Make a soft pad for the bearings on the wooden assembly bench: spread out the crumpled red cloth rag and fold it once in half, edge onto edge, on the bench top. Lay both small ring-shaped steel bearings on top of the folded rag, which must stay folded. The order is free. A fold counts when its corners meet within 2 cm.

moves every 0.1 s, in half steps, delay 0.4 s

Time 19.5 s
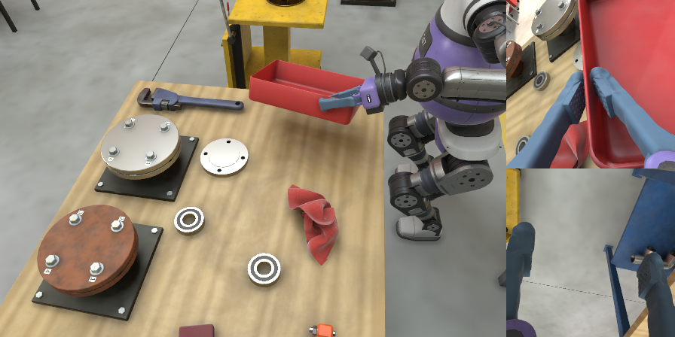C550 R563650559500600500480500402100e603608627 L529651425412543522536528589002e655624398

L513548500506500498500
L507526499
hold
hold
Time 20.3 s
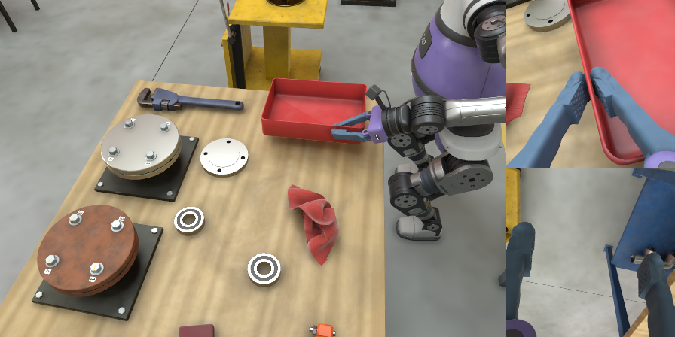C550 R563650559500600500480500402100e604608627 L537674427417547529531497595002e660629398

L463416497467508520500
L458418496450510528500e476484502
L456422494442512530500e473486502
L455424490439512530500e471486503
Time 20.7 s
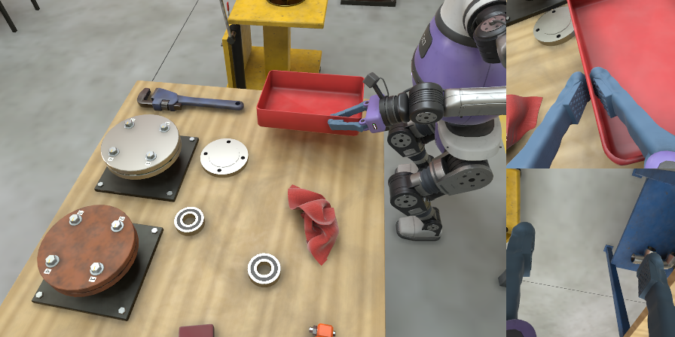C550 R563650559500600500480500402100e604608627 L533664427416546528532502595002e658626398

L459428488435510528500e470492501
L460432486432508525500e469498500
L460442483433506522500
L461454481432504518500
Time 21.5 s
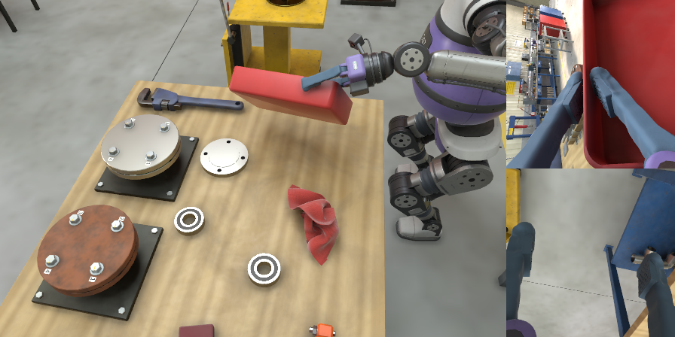C550 R563650559500600500480500402100e604608627 L515633422404529506528585545002e646621399

L464496478429500499500
L464498478428500495500
L464504478428498492500e463448528
L464510478430498488500e461446532
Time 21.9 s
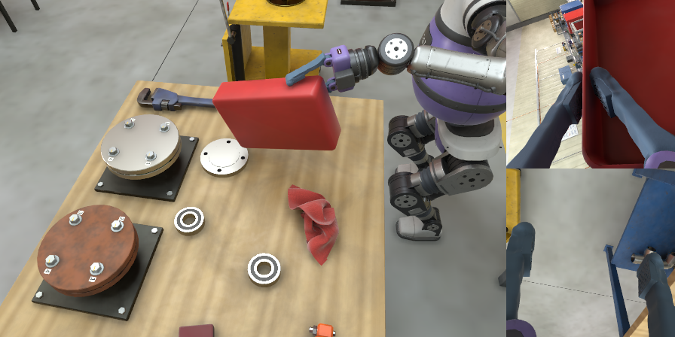C550 R563650559500600500480500402100e604608627 L506628418403523493523597492002e637622399

L464514478429500483500e458446537
L464520475429498481500e453446544
L464524475432498478500e448450551
L463528474436498475500e444456554
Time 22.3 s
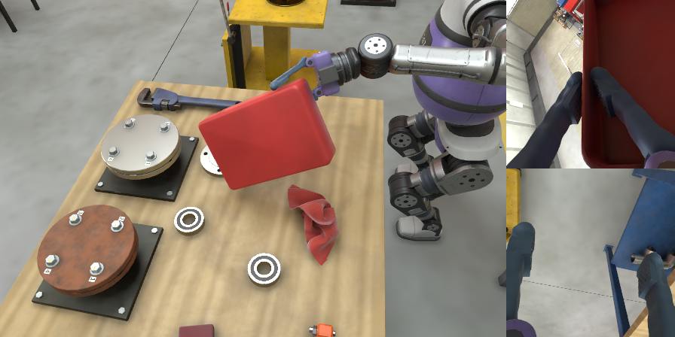C550 R563650559500600500480500402100e604608627 L498629413404520480528577443002e629615403

L457536473440500474500e435470556
L447542474448500478500e429498546
L436550473467498486500e424532527
L427556472484498493500e423550523
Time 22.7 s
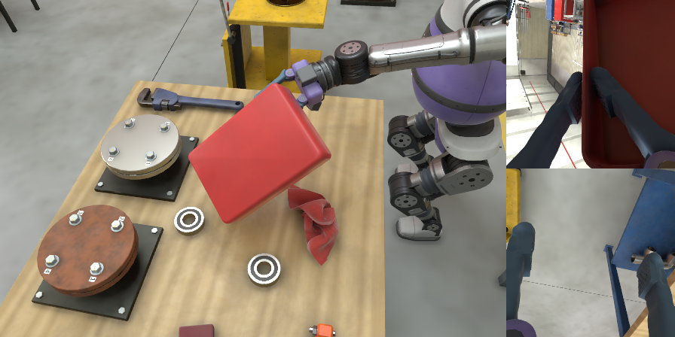C550 R563650559500600500480500402100e603608627 L489634407408521468537532413002e619604413

L431552474
L438542479
L453530484
L467520488
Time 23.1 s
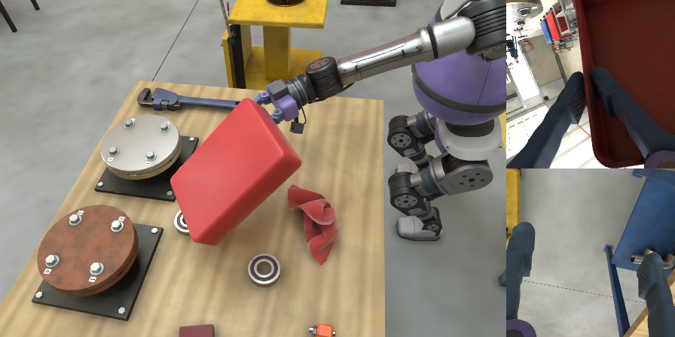C550 R563650559500600500480500402100e604608627 L476644402411523460540498408002e603603423

L485508492
hold
L502496499
L502496499498500501500
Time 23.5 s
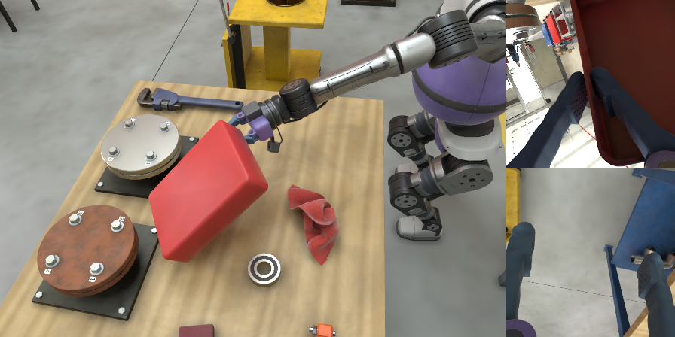C550 R562650559500600500480500402100e604608627 L463653398411523460540496408002e589614429

hold
hold
L500498500
L500498500497500500500
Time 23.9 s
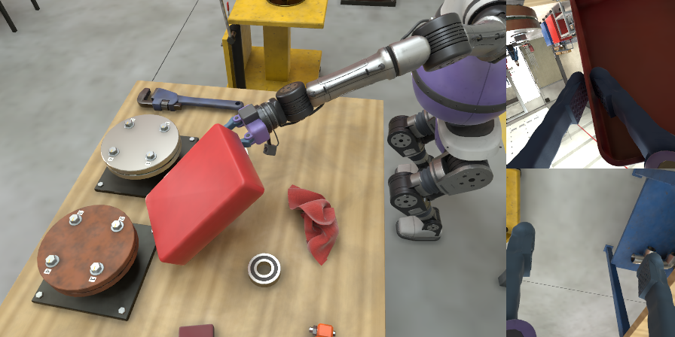C550 R563650559500600500480500402100e604608627 L462654397411523460540496408002e587616430

L500506500
L499516498
L499524498
L500526500
L501522502
L501518502
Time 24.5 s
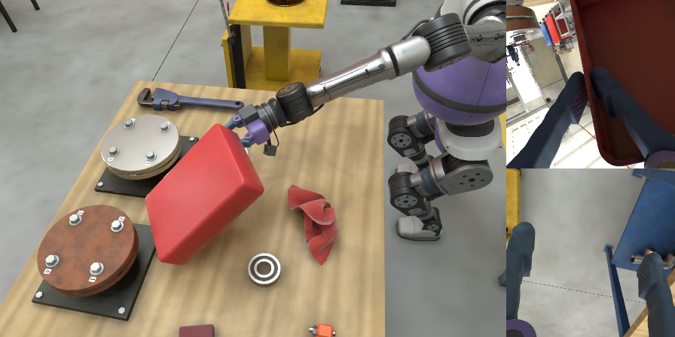C550 R563650559500600500480500402100e604608627 L462655397411522460540495408002e586617429

L507514502
L517508504
L525502508
L533500512
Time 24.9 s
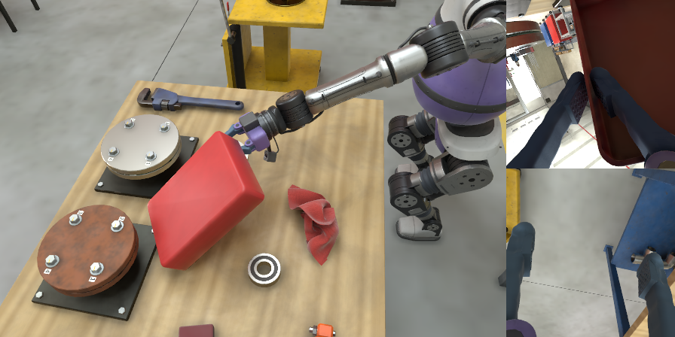C550 R563650559500600500480500402100e604608627 L462660397411522460540495408002e586620428

L540500514
L544500515
L546500514500500497500
L546500514e540494470
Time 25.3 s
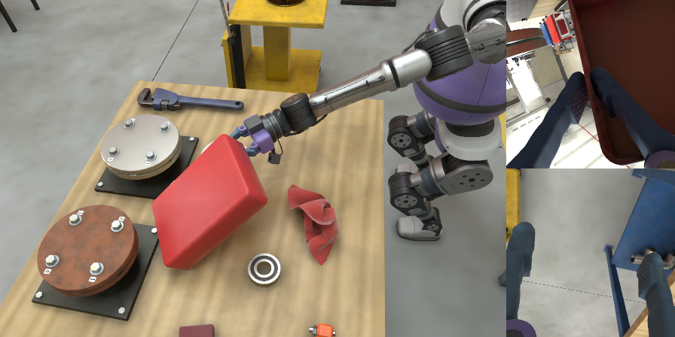C550 R562650559500600500480500402100e604608627 L465662398411522460540495408002e589620425

L544502515e544516459
L544504515e549540449
L545504517e552570441
L545502520e554592443
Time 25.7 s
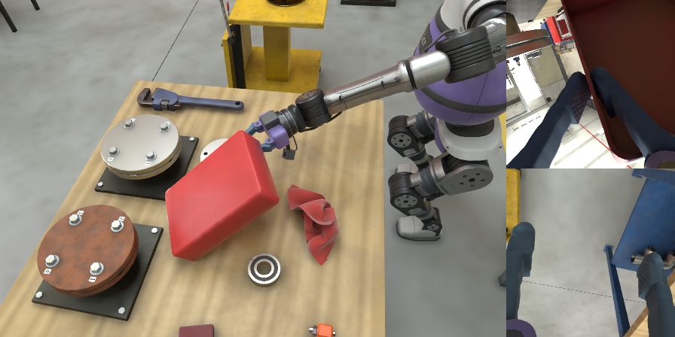C550 R562650559500600500480500402100e603608627 L475662401411522460540496408003e597617419

L541500515e548594455
L536496506e538568471
L525496502e524534485
L511496504e507506496
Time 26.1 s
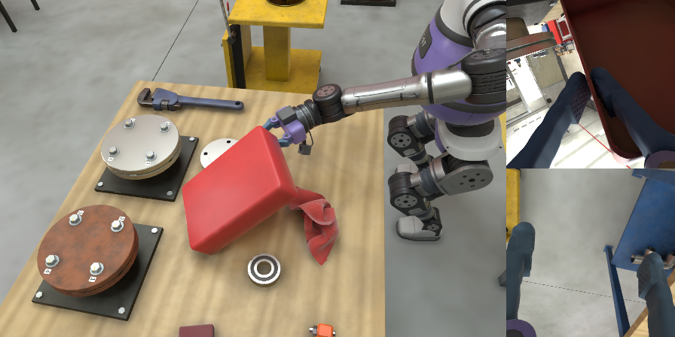C550 R562650559500600500480500402100e604608627 L485663405411523460540495408003e607625408

hold
hold
L500498500
L493496498
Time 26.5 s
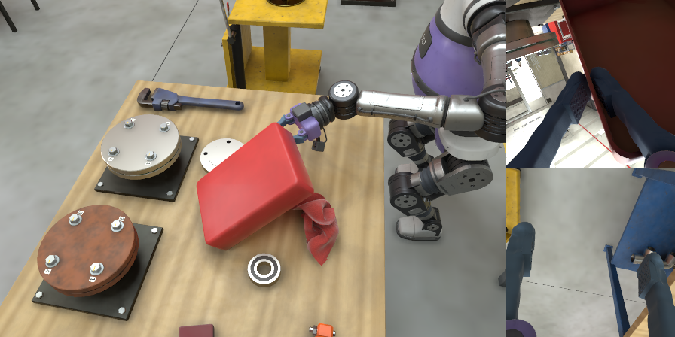C550 R563650559500600500480500402100e604608627 L492663407411523460540496408003e616640401

L479492494
L472476492498500501500
L476452494e483472511
L485430494
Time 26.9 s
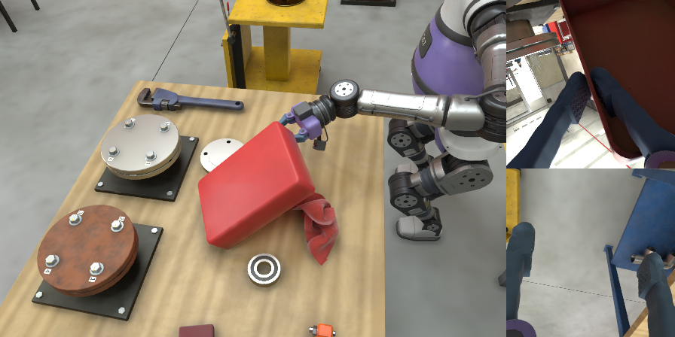C550 R563650559500600500480500402100e604608627 L492663407411523460540495408003e616640401

L492416499501500502500
L501418504514500507500
L513424510535500518500
L524434514552500525500
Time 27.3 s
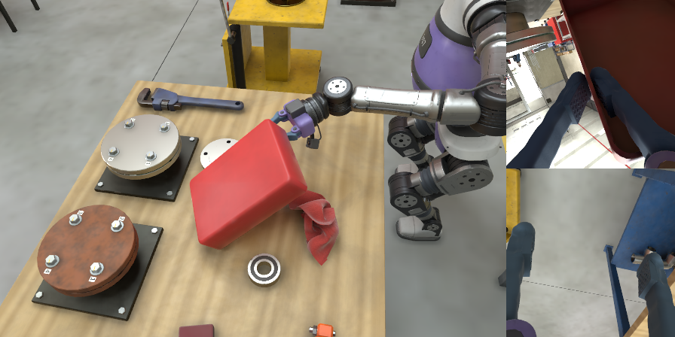C550 R562650559500600500480500402100e604608627 L487657406411523460540495408003e612636403

L531446519561500527500
L532458520567500528500
L532466520569502526500
L532472520570502522500
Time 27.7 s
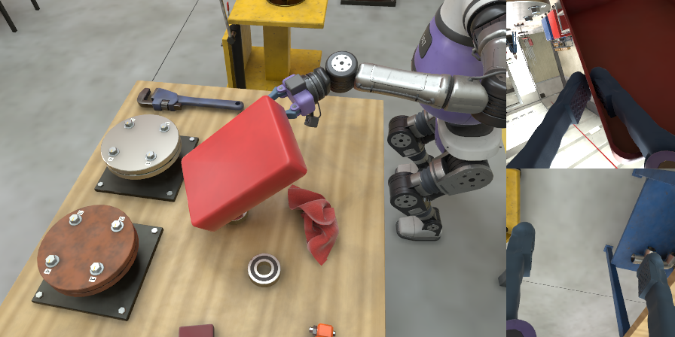C550 R562650559500600500480500402100e604608627 L488640407410523463540511409003e614632403

L532478520569502518500
L532486520571502514500
L532494517571502511500
L535500518572502505500
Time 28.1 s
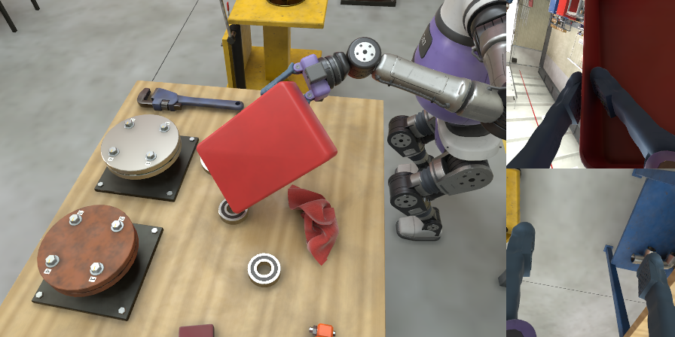C550 R563650559500600500480500402100e603608627 L495630411405520475532561428003e621639399

L535502518572500503500
L535508518572500500500
L535514518571500495500e523530496
L535522518573498491500
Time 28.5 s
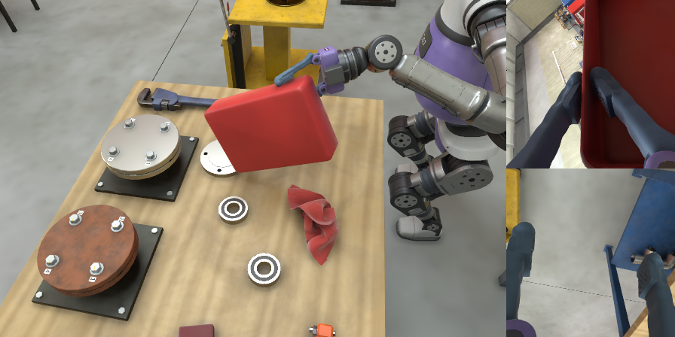C550 R563650559500600500480500402100e603608627 L502627415403520488523593472002e626646397

L538534518572498487500
L540546517573496484500
L538562515572494480500
L541570515569492477500
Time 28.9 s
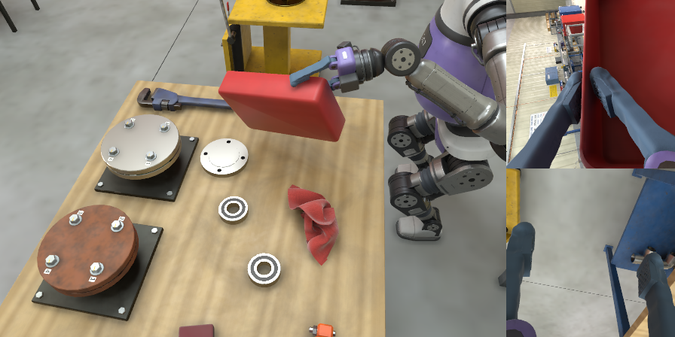C550 R563650559500600500480500402100e603608627 L510629419403524501523594526002e631654396

L544574513569492474500
L546576511565490472500e534554513
L547576510559490471500e538548515
L542576507548492476500e538548518
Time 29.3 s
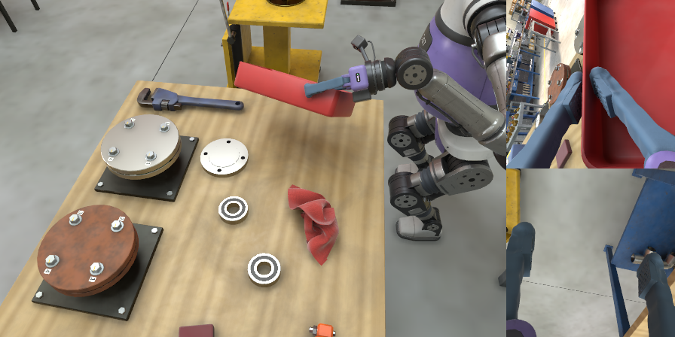C550 R563650559500600500480500402100e603608627 L519639423406532513531562572002e636664397

L532578504534494482500e537548519
L521578503522496489500e535542520
L514574501
L510568500502500499500
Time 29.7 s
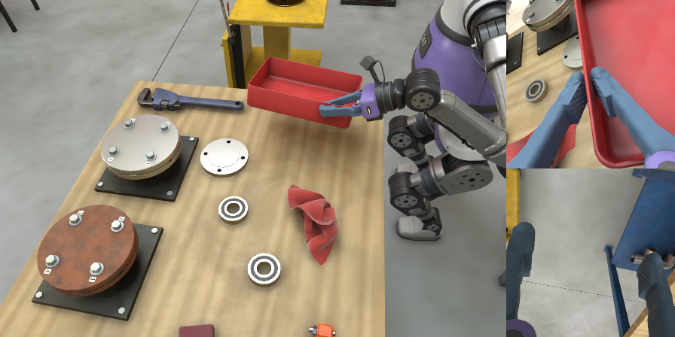C550 R563650559500600500480500402100e603608627 L529656425412541525532513594002e644677400

L509560498
L504546499
L502532499
L502524499
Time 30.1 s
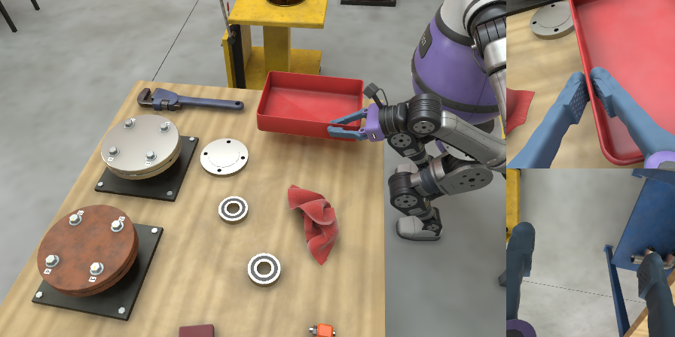C550 R563650559500600500480500402100e603608627 L535675426415544530530493595002e653688406

L500522500
L500516500503500500526
hold
hold
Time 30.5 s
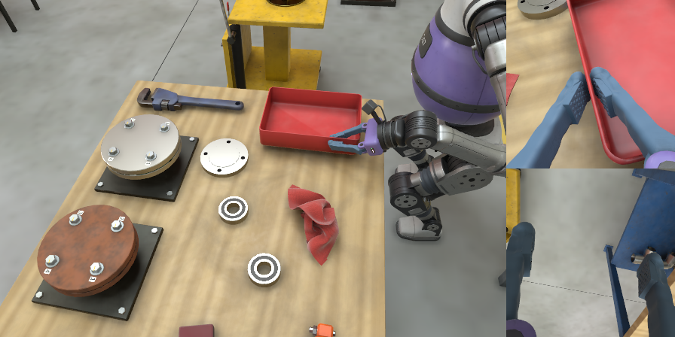C550 R563650559500600500480500402100e603608627 L536684426415545530530493595002e656691408

hold
hold
hold
L500492500
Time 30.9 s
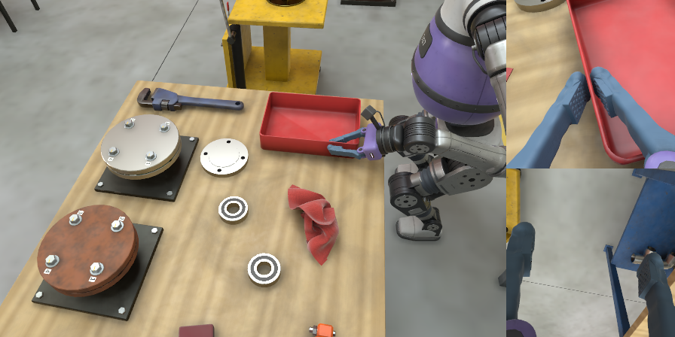C550 R563650559500600500480500402100e603608627 L536687426415544530530492595010e657692408

L503478500
L504458499
L506440498
L503430495500500500514
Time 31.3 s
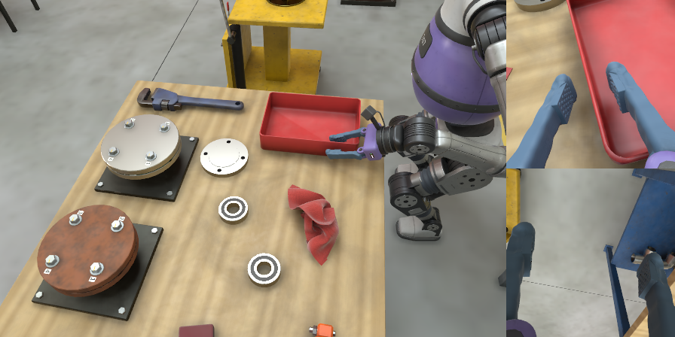C550 R563650559500600500480500402100e603608627 L536687426415544530530492595032e657692409

L495422488
L486424483500500500531
L479430481e464452475
L480442483500500500509
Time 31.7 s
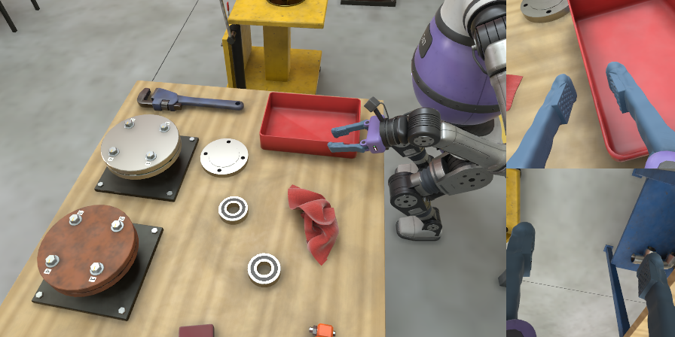C550 R563650559500600500480500402100e603608627 L537678425415544530530492595032e655690407

L486460486
L491476492
hold
hold
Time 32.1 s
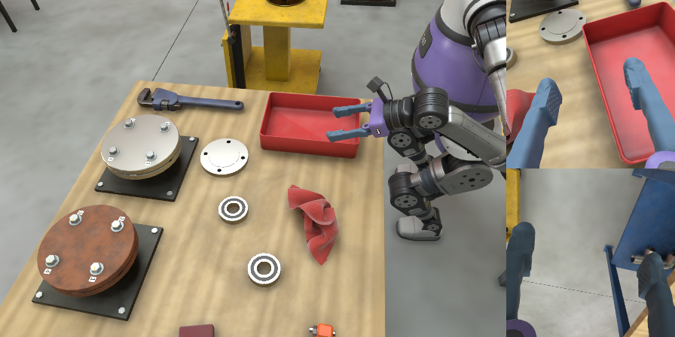C550 R563650559500600500480500402100e603608627 L534662422416544530530492595063e648681402

hold
hold
L498502501
L495504504502500499500
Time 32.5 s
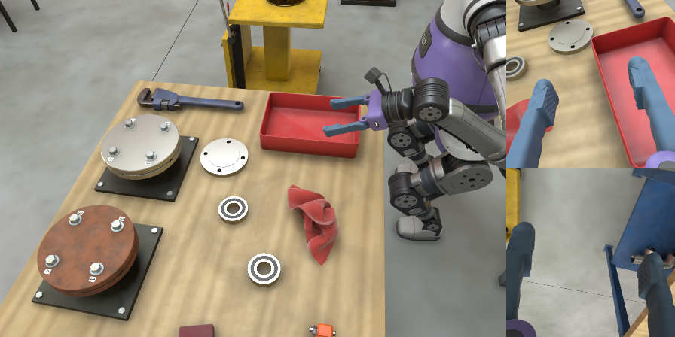C550 R563650559500600500480500402100e603608627 L532656420416544530530492595070e644677400

L491506505503502497500e490502500
L488510507502502496500e484506503
L486512511503500495500e481504503
L483512514505500493500e478504502
L482514515505502493500e474504503
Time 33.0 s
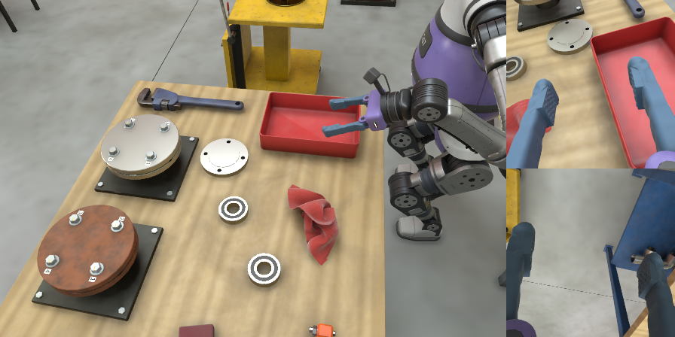C550 R563650559500600500480500402100e603608627 L531657421416545531530491595070e644677400

L478518518504502492500e473502505
L475520520504502492500e470500504
L475518523502502490500e465500505
L472518523503500487500e461498506
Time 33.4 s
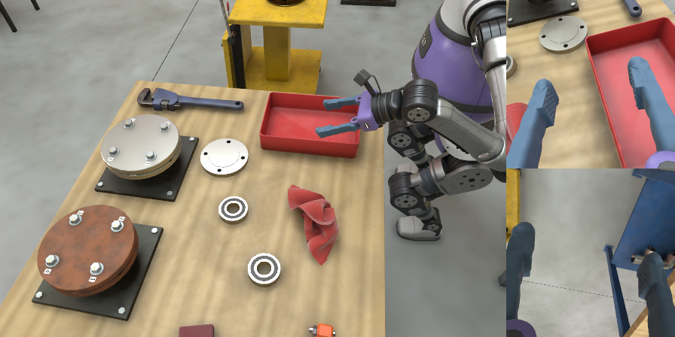C550 R563650559500600500480500402100e604608627 L528659423418547533530487594070e640678401

L471516524503500487500e463494505
L472516523501500489500e461492506
L472516523500498487500e464490507
L473514520498498488500e463484505
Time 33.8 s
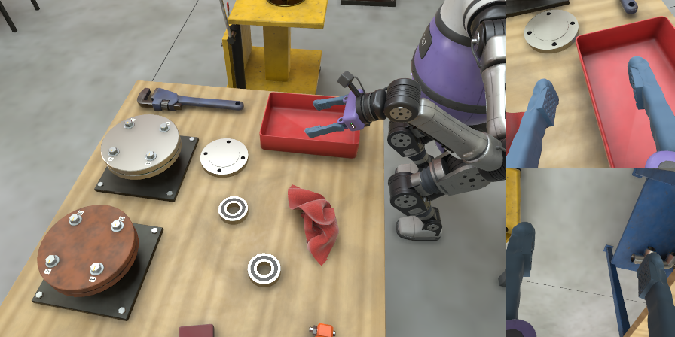C550 R563650559500600500480500402100e604608627 L522663428422552535530483594070e633678402

L474512516497498487500e463482505
L475512513496496485500e464482507
L475508508494494487500e465476505
L478506502493492488500e470474504
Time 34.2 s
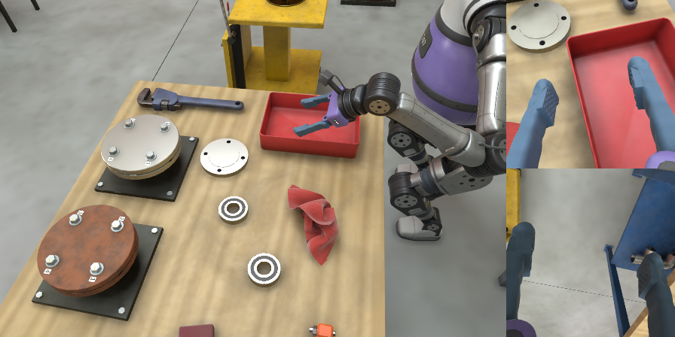C550 R563650559500600500480500402100e604608627 L516667433428560535528479594070e624676403

L481504495490490488500e474472503
L483502488490488488500e476468502
L485500482490486488500e478468502
L488500476491486489500e483468501
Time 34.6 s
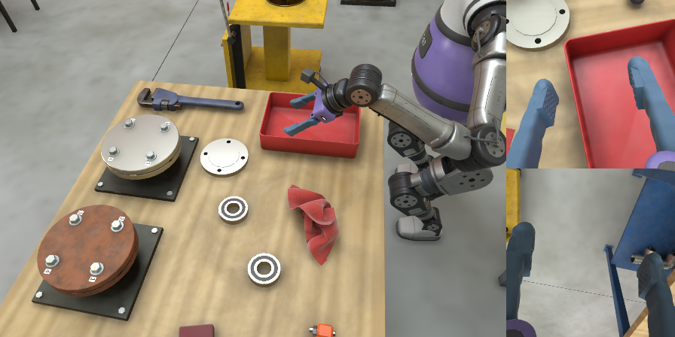C550 R563650559500600500480500402100e604608627 L510669435433568530522480596070e616671404

L490498469490484490500e489466499
L493496464490482490500e489466499
L495492460490482490500e492468499
L500492456488482492500e494474499
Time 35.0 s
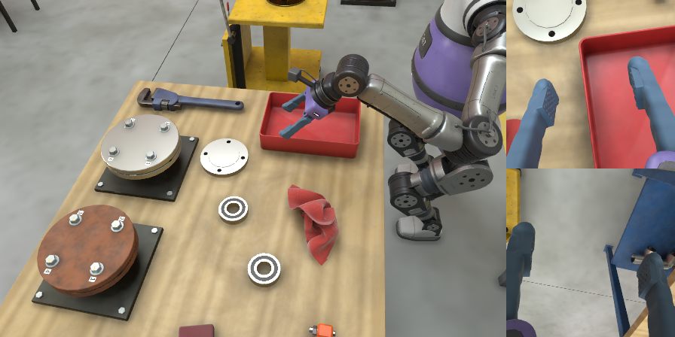C550 R563650559500600500480500402100e604608627 L506670432438576518511486598070e610665405

L503492453489480493500e496472498
L504492452492480494500e502472496
L506490451492480494500e500474497
L509492454492482494500e500476497
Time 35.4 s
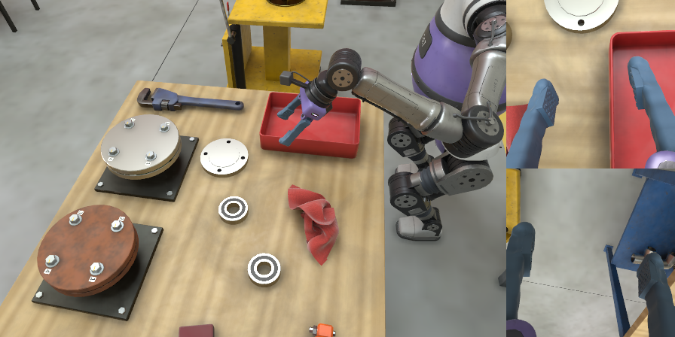C550 R563650559500600500480500402100e604608627 L505669424442582503497494600070e608657405

L510492455492482496500e502480496
L510492458493484498500e505486496
L511494463495484497500e502490496
L512494467496486495500e502490496
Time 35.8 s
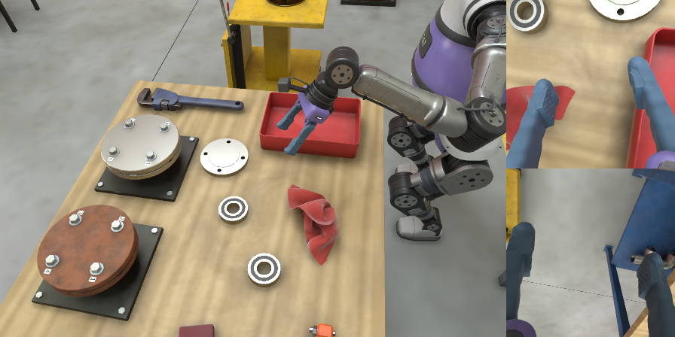C550 R563650559500600500480500402100e604608627 L506667412448585488480502598070e608650404

Re501500502 L510494471497490497500e503488497
L506496476496492498500e504490499
L506498482497492500500e503494500
L504498489499494498500
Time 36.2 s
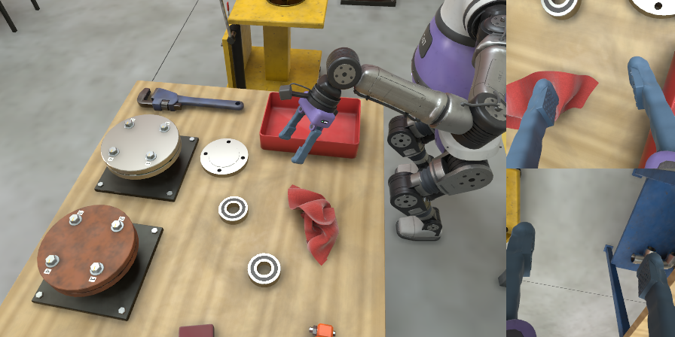C550 R563650559500600500480500402100e604608627 L509665404452585479470506595070e609648404

L503498495
hold
hold
L499516498500500500485
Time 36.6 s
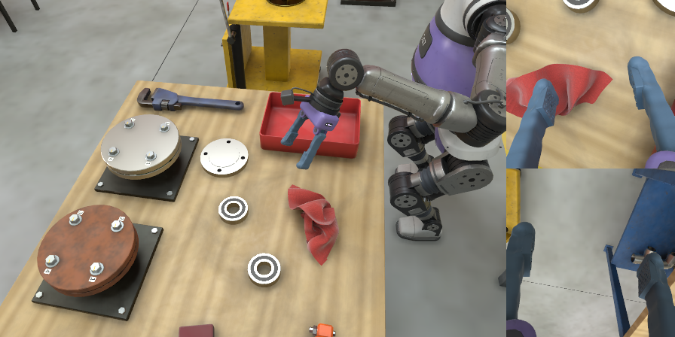C550 R563650559500600500480500402100e604608627 L510664400454585475464508593070e610646403

L499534498500500497460
L499556498502500496460
L497572500502500496460
L500580500502500496464
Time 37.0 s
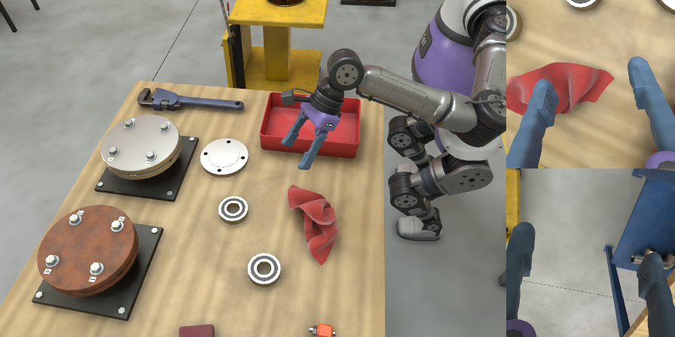C550 R563650559500600500480500402100e604608627 L510665399455585474464509593070e609646403

L500580500503500497500
L500572500
L500562500
L500546500
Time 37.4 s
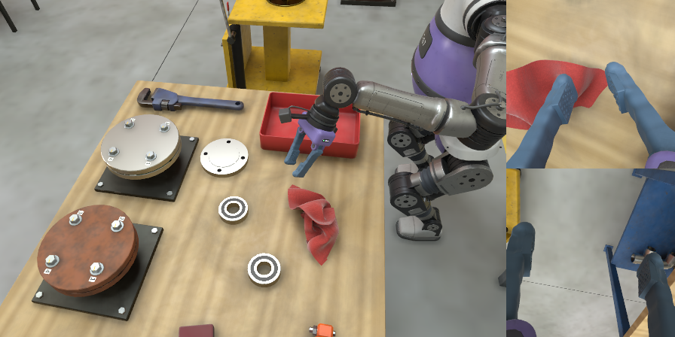C550 R563650559500600500480500402100e604608627 L510680399458587475464509593029e611649402

L498530501
L492514515
L483510532503502500500
L475510544506502501500
